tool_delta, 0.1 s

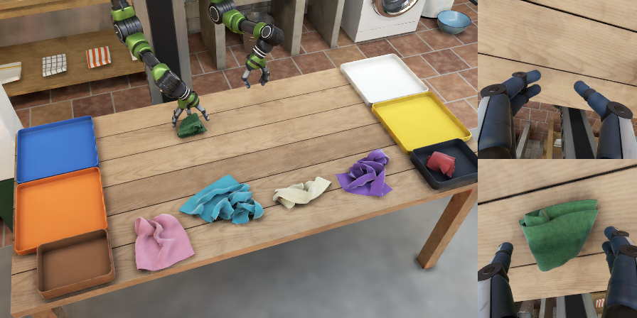R -218 1340 1439, -1 100 1, -98 -1 -19, 126, tips 0 -75 145, 12 74 147, -12 74 146. L 68 1241 1573, 0 100 -1, -91 0 -42, 47, tips 0 33 146, 12 -32 147, -12 -31 147. Base. Camera 1393, 0 74 67, 100 0 0

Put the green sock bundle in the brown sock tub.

R501500528500500502500t500500500i500500500 L500500500500500500501t500500500i500500500m500500500 B500500500
